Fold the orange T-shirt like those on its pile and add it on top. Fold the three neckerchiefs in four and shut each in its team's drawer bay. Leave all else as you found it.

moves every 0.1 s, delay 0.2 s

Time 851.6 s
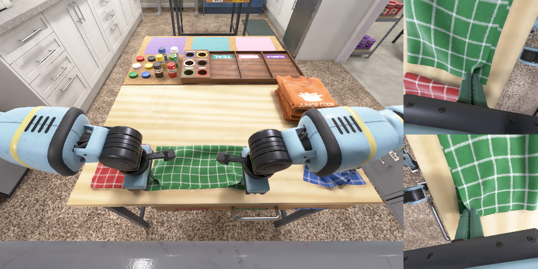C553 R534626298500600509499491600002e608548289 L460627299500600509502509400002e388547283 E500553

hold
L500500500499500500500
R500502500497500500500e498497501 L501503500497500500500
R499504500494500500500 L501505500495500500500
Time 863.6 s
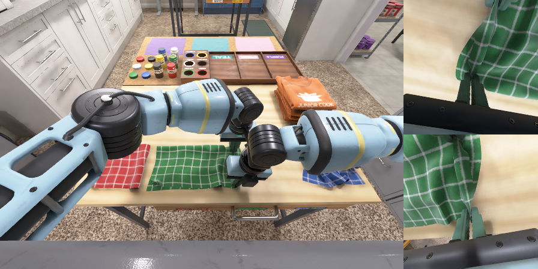C553 R527629298485599500599515501007e609555288 L529629330501600500400501499004e461555296 E500553

hold
R497501501500500501500 L497502501
R495492500500500498500e493492506 L494493501
R493481499500500495495 L491482502
R491475498500500494500 L489475500
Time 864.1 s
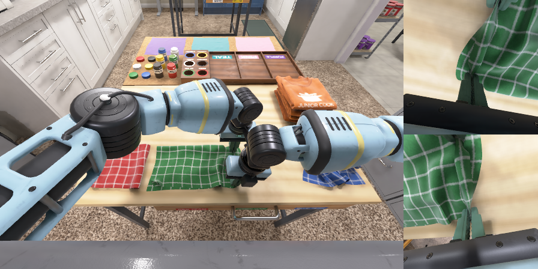C553 R526627298487599500599513501006e607554288 L528627329500600500400500499002e460554296 E500553

R488476497500500493500 L487474498e483481506
R486478498500500493500 L486477498
R483480500500500494500 L484480500
R479482500500500496500 L480482500
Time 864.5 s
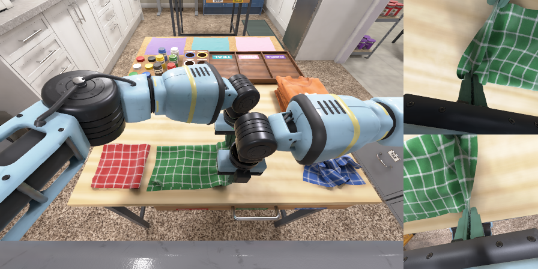C553 R521617297496600500600504501003e599548294 L522617329501600501400501499002e453547299 E500553

R475482500 L475482500
R470483500e471489510 L470483500
R467485501 L467485499
R465489501 L465488499e466489499
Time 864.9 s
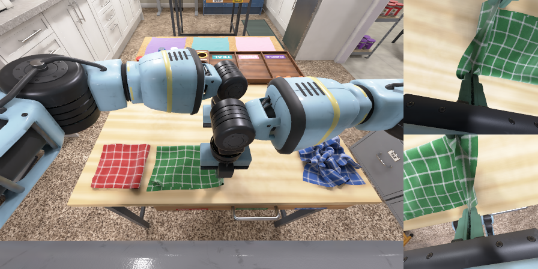C553 R510609297500600500600500501003e586543299 L512609329501600501400501498002e440541300 E500553

R466493500 L464493500e467490498
R466500500 L464501499
R465506501 L464508497
R465509501 L466511499
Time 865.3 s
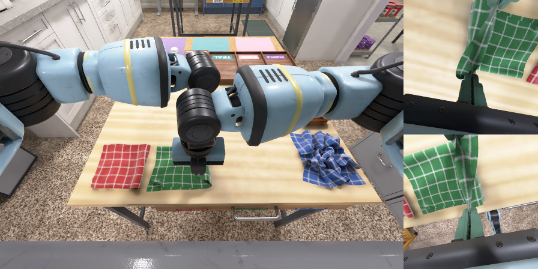C553 R497605297500600500600500501003e575541301 L498605328501600501400501498002e429538300 E500553

R467514500e466507499 L467515499
R470515500 L471515500
R473514500 L476514500
R479514499 L481516499
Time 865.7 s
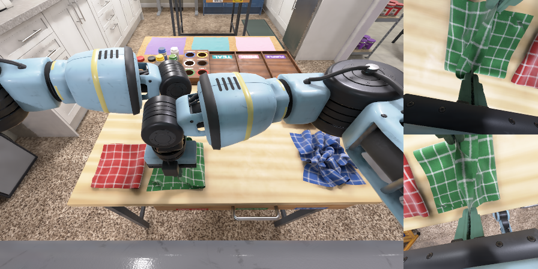C553 R480611297500600500600500501003e557546301 L482612328501600500400501498002e413541296 E500553

R484512500 L485513501
R487513500 L487513501
R488515500 L488513499
R489515500 L489513500
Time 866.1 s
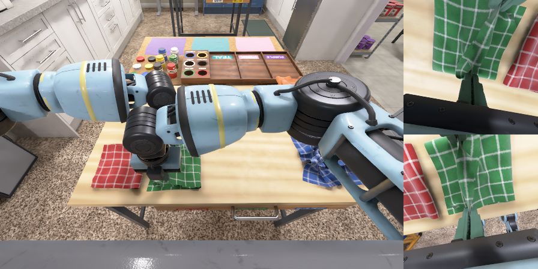C553 R472617297500600500600500502003e549550300 L474618328500600500400500499002e407544294 E500553

R491514499 L491513501
R494513500 L494513500e499503500
R497512500e495504499 L497512499
R499507500 L499506500
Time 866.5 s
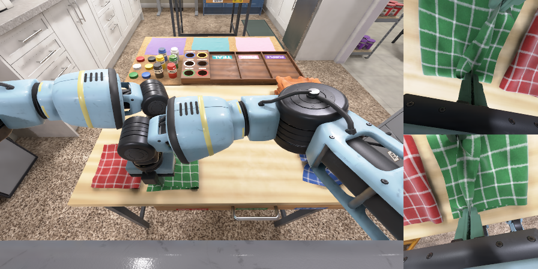C553 R469623297500600500600500501003e544554298 L471624328500600500400500498002e405546293 E500553

L499502500
hold
hold
hold
hold
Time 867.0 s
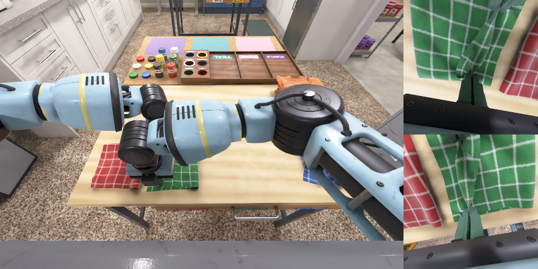C553 R468625297500600500600500501003e544554298 L470625328500600500400500498002e405547293 E500553

R498499500500500500514 L497499500500500500514
R495498500500500500521 L494499500500500500522
R495496500 L495497500
R498495500 L498495500
R501493500 L500492501
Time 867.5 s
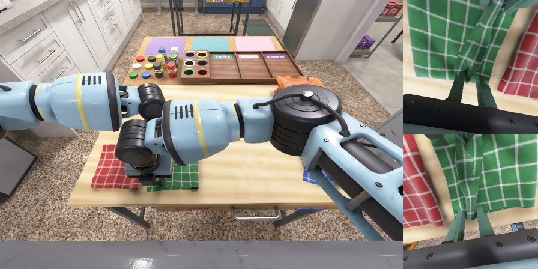C553 R467624297500600500600500501024e543554298 L468624328501600500400501498024e403546292 E500553

R503491500 L501491501
R504488501 L504489501
R504487501 L506487500
R503492501 L504491500
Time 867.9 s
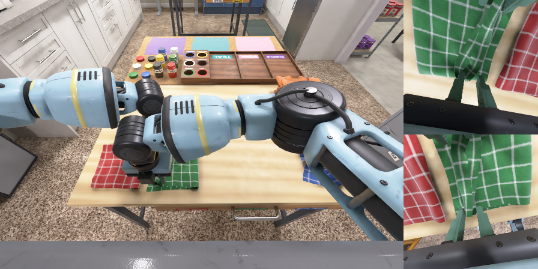C553 R468620297500600500600500501024e544551298 L469620328500600500400500498024e403544293 E500553

hold
R500500500
hold
L501500500
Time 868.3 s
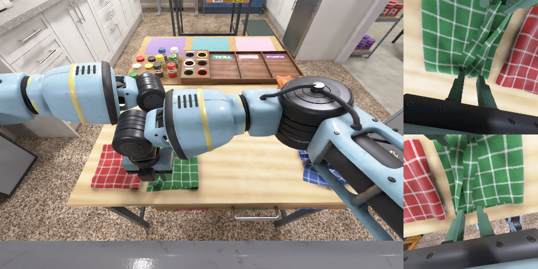C553 R468618297500600500600500501024e545550299 L470618328500600500400500498024e404543293 E500553

hold
hold
hold
hold
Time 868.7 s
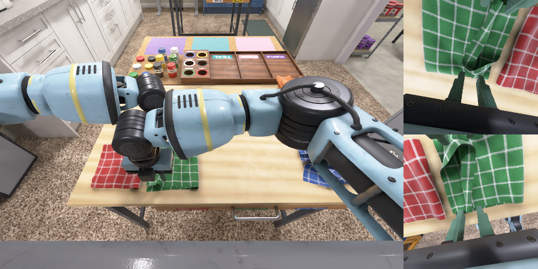C553 R468618297500600500600500501024e545550299 L470618328500600500400500498024e404543293 E500553

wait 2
R510502500500500500494 L510502499500500501494
R520503500500500500488 L520503498500500501488
R523504500500500501500 L523504498
R520505499500500501496 L519504498500500501496
R513507499e514500502 L512505499
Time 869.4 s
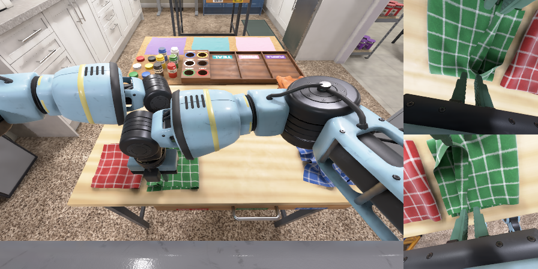C553 R474619297500600500600500501012e551551300 L476619327500600500400500498012e410545295 E500553

R508508499e508501501 L507507499e509501503
R504511499e504505499 L503513499
R502515499e501508499 L502516500500500500500
R500517499e500509499 L501518500
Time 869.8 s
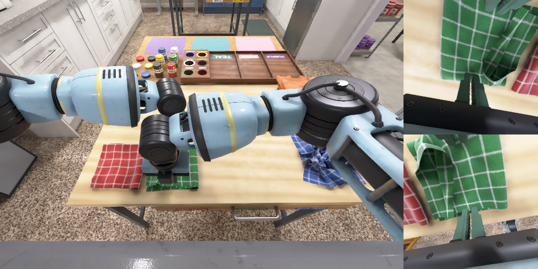C553 R479622297499600500600501502006e556552300 L481622327499600500400499498006e414546296 E500553

R500515500500500501511e500508499 L500516499500500500511
R499508500 L499506500
R498503500500500500511 L498502500500500500516
R497502500 L497502501
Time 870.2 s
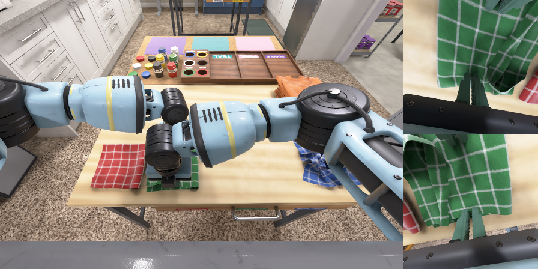C553 R479628297498600500600502501016e555555300 L481628327499600500400499498016e415549297 E500553

R497502500499500500511 L496502501500500500511
R495502500 L494502500
R493502500500500500511 L493502500500500500511
R492502500 L491502500
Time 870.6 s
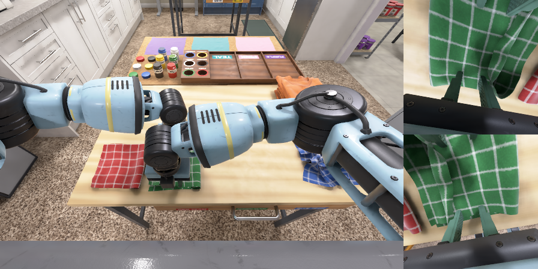C553 R478628297498600500600502501037e554555300 L480628327499600500400499498037e413549296 E500553

R492502500500500500510 L491503500500500500510
R491502500 L490502500
R491502500500500500510 L490502500499500501510
R490502500 L490502500
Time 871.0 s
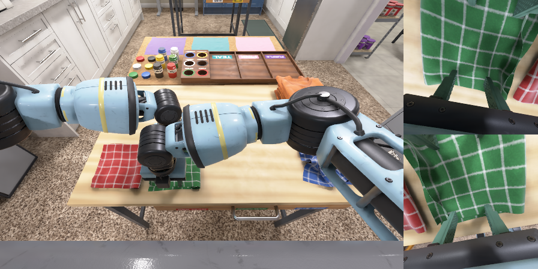C553 R475628297499600500600501502057e550556299 L476628327499600501400499499057e410549295 E500553

R491501500500500501511 L491502500500500501511
R492501500 L491502501
R493502500500500500510 L492502500500500500510
R494501500 L493502500
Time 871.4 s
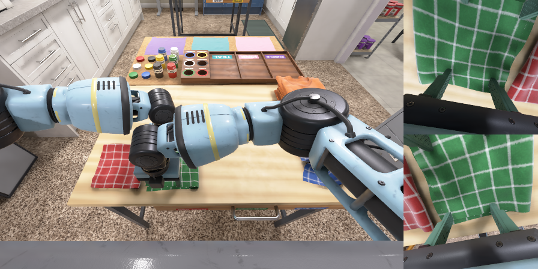C553 R471628297499600500600501502078e547556299 L472628327499600500400499499078e407549294 E500553

R495501500499500501510 L495502500500499501511
R496501500 L496502499
R497499500500500500500 L498501499
R497492500 L499494500499500500500
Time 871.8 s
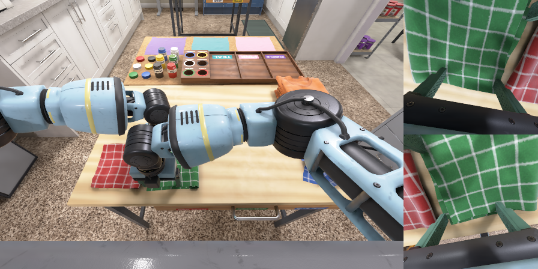C553 R469628297499600500600501502098e545557298 L470628327499600500400499498098e406548293 E500553

R498484501500500500500 L499485500
R500474501500500499500e500483502 L500474501500500499500
R501470499e500480503 L501470501
R500480499 L501480501e499487500
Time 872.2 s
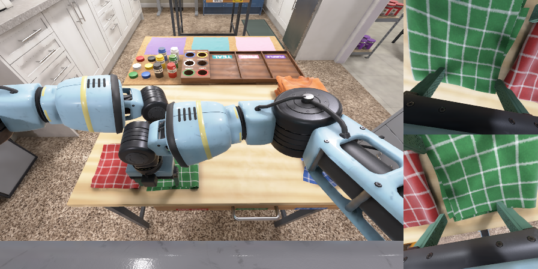C553 R468623297499600500600501502098e544553298 L470624327499600500400499498098e404545293 E500553

L500494500
hold
R500501500
R502499499500499500491 L500499500500499500490
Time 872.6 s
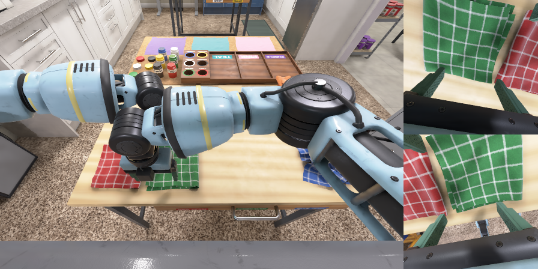C553 R468616297500600500600500502098e544549299 L470617327500600500400500498098e404542293 E500553

R511493496500494500500 L498493499500493500500
R521488494500489500481 L495488497500486500481
R525486493500486500500 L495488496500483500500
R525487493500486500491 L495489494500483500491
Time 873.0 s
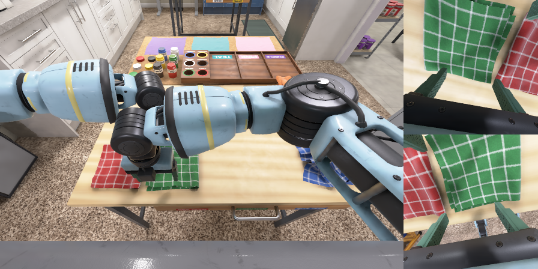C553 R471614295500600500600500508083e549547300 L469615327500600500400500491082e402541292 E500553

R524489494500486499500 L496490493500483500500
R524492495500486499490 L498490493500483500490
R523495497499486500500 L499492493500483500500
R523496499499485500500 L499495493500483500500e497494498
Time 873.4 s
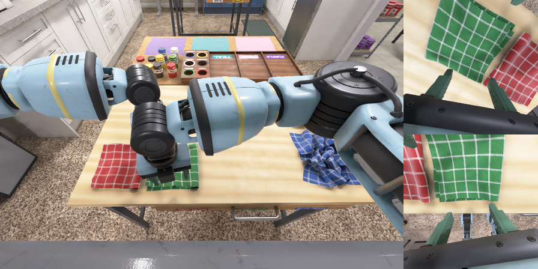C553 R482609293500600500596500529064e560544301 L467610324500600500406500465063e399539291 E500553

R523497499500484500500 L500497492500483500500
R523498499500483500494 L501497490500483500494
R522498500500482499500e521494499 L503498487499482500500
R521498501500482499500e520493498 L505498485499482500500
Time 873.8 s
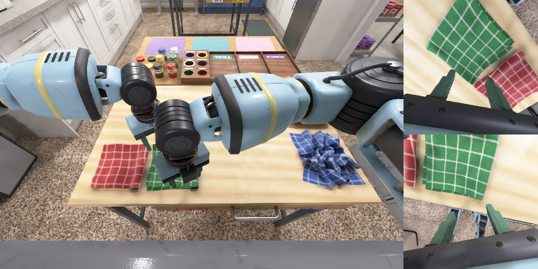C553 R492607292500600500586500551054e570544301 L467608321500600501419501442054e398537290 E500553

R521499501500482500500 L507499483500482500500
R521498501500482500494 L509499482500482500494
R520500500500482499500 L509501481500482500500
R519499500500482499497 L508500482500482500500
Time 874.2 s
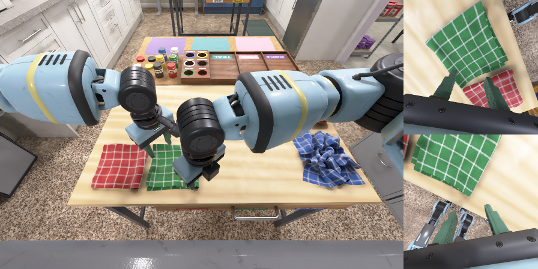C553 R501607293500600500571500570054e577542301 L469607315500600501435501424054e398537290 E500553

R519500500500482500500 L508499482500481500500e505496502
R519499501500482500500 L510499483500482500500e506495503
R520500500500482500500 L511499485499484500500
R521500500500481500496 L511500486499484500493
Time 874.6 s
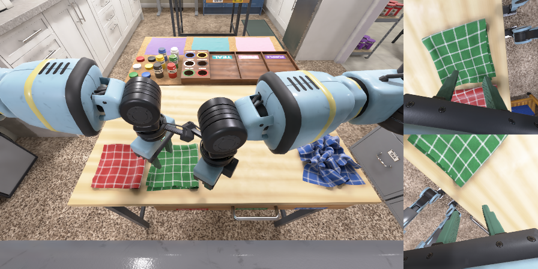C553 R510607293500600500546500589045e588541298 L474607306500600501462501407048e400536291 E500553

R520500501500481500500 L512500488500484500500
R520501501499482499497 L513501488500485500494
R521500501500482499500e519495492 L514500488500485500500
R520499500500482500500 L514499488500486500500
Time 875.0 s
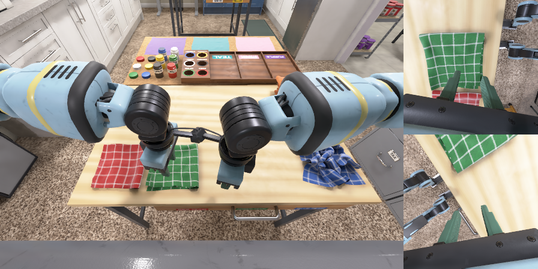C553 R519606293500600500519500598038e597541295 L479607300500600500486500401038e404536293 E500553

R512498499500489500500 L509499492500492500500
R503499500 Le503496501
hold
hold
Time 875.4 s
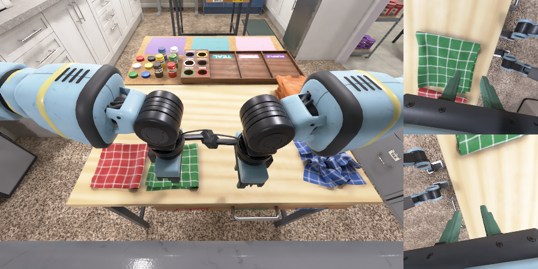C553 R526605293500600500498500600038e602539292 L483606296500600501502501400038e408536294 E500553

R500500500500500500500 L500500500
B500498500
R500500500 B500495500
B500492500
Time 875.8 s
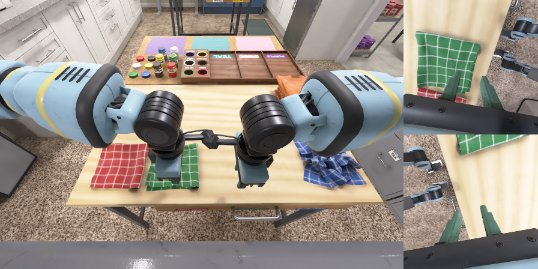C553 R526605293500600500498500600038e602539292 L483606296500600501501501400038e408535294 E500553

B500489500
B500486500
B500483500
B500479501
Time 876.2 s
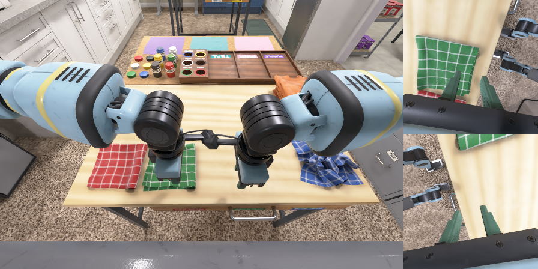C553 R526605293500600500498500600038e603539292 L483606296500600501501501400038e409535294 E500553

B500477501
B500474500
B500472500
B500470501
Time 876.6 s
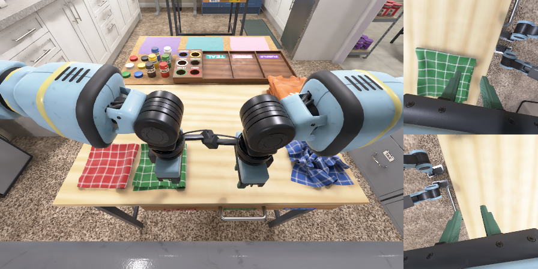C553 R526605293500600500498500600038e604539292 L483606296500600501501501400038e410535294 E500553

B500468501
B500467500
B501465500
B501464501
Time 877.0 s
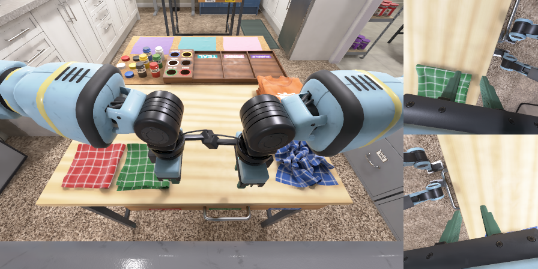C553 R526605293500600500499500600038e602539292 L483606296500600501501501400038e408535294 E500553

B500462501
B500462501
B500461500
B500461500
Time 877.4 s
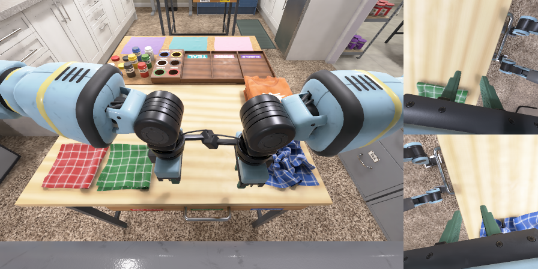C553 R526605293500600500499500600038e604539292 L483606296500600501501501400038e410535294 E500553

B500461501
B500462501
B500462501
B500463500
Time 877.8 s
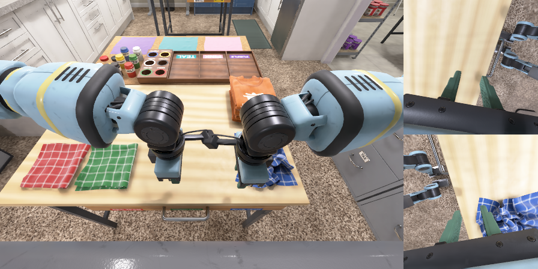C553 R526605293500600500498500600038e604539292 L483606296500600501501501400038e410535294 E500553

B500465500
B500466501
B501467501
B501470501
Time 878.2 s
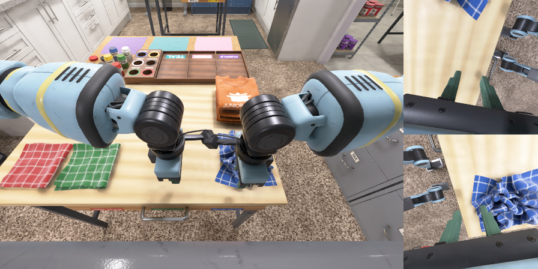C553 R526605293500600500498500600038e604539292 L483606296500600501501501400038e410535294 E500553

B500472500
B500474500
B500476500
B500479501
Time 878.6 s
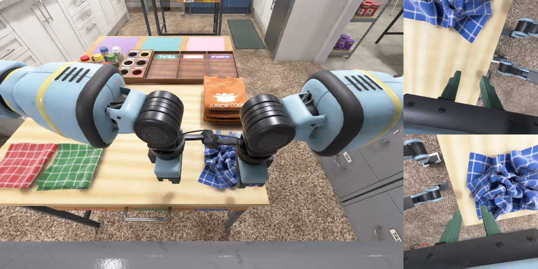C553 R526605293500600500498500600038e604539292 L483606296500600501501501400038e409535294 E500553

B500482501
B500485500
B500488500
B500491500
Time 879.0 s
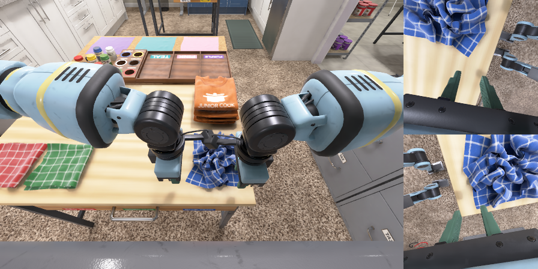C553 R526605293500600500498500600038e602539292 L483606296500600501501501400038e408535294 E500553

B500495500
hold
hold
R501510504 L502509504501507500500
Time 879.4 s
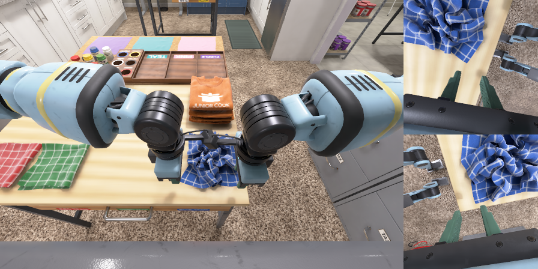C553 R526605293500600500498500600038e602539292 L483606296500600501501501400038e408535294 E500553

R504521508501499500500 L506518508501514500500
R506523509502499500500 L507522508501516500500
R506520507502499500500 L505521507501516499500
R504518505 L503519505501516499500
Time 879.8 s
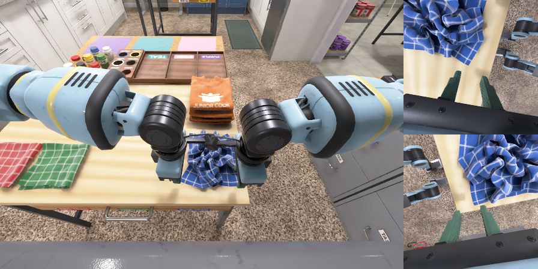C553 R527610295500600501498499600038e603541292 L485610298500600501491501400038e410538295 E500553

R502517503501499500500 L503517503502515499500
R501516503 L502516502501509500500
R500516502 L501515502501503500500
R500516500 L500515501
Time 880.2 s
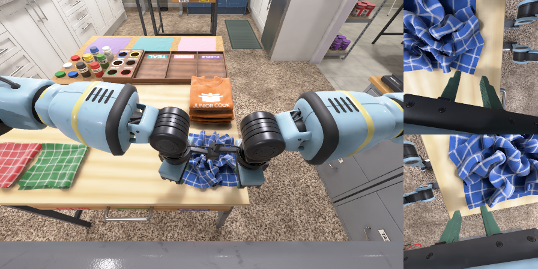C553 R528619297500600503496497600038e603547291 L486619300501600503466504406038e412544296 E500553

R499514500 L499515499500500500500e502505500
R500512500 L500513499
R501510500 L501510501
R500509499 L501509500
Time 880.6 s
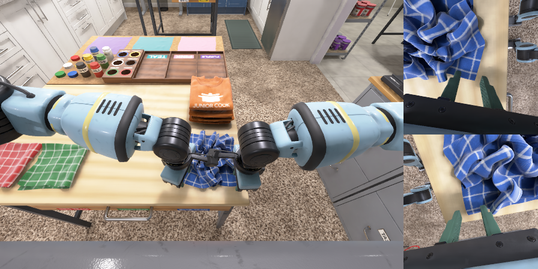C553 R528626298500600503496497600038e603551292 L486626300501600504465504407038e413547296 E500553

R499505500501500500496 L501505500500500500496
L500504500
R500502501501500500496 L501504501501500499495
R500502502 L501504502
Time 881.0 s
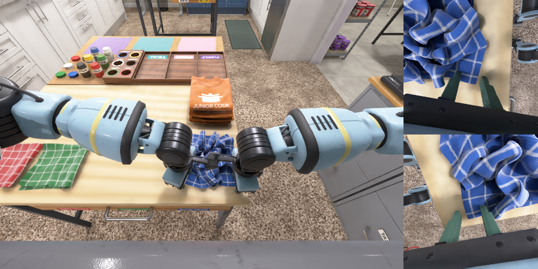C553 R529629298500600504496496600034e602553292 L487629301501600503465503407035e413548297 E500553

R500501504501500501495 L502504503502500499496
hold
R499502503501500500496 L502504504502499499494
R499502504 L502504505
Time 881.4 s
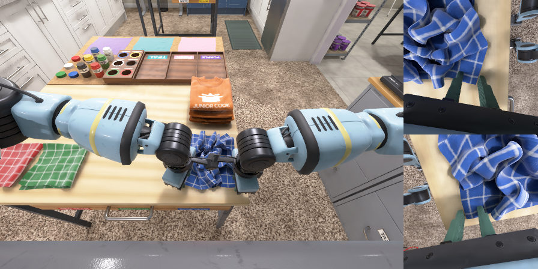C553 R529629298500600504496496600027e603553292 L487629300501600504464504407029e413548297 E500553

R500502504502500500496 L502504506502500499494
L503504507
R500502503501501500496 L502504506502500499495
R500503505501501500500 L502504507
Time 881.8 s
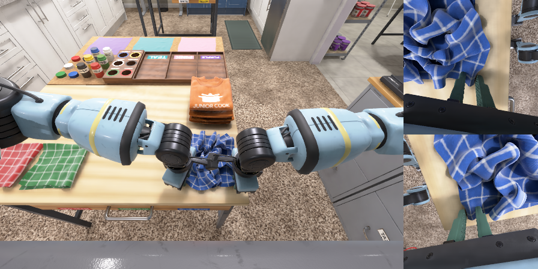C553 R528629298500600505495495600020e602553292 L487629301501600504464504407021e413548297 E500553

R500503506502500500495 L502503506502499499495
R500503507 L502503507
R500503507502500500496e499497502 L501503505502500499496
R500503508 L502503507
